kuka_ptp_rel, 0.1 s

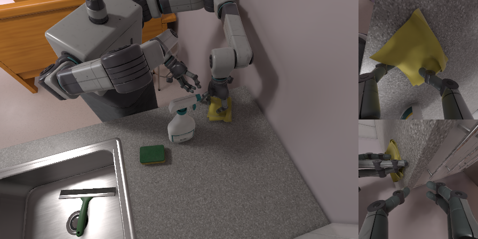R joints 133 -5 -107 113 -118 89 124, 474 83 924, 82 -4 -58, -57 2 -82, 32, tips 0 -25 145, 12 24 147, -12 24 146. L joints 118 26 -100 85 -81 74 37, 614 6 941, 18 -17 -97, 90 -36 23, 63, tips 0 9 145, 12 -54 147, -12 -88 140. Torso joints 161. Camera 663 -423 1602, -23 41 -88, 88 47 -1

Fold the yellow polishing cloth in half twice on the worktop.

R: GRIP(32.6)
L: PTP_REL {A1 -0.47, A2 -0.06, A3 0.45, A4 -0.27, A5 0.50, A6 0.14, A7 -3.23}
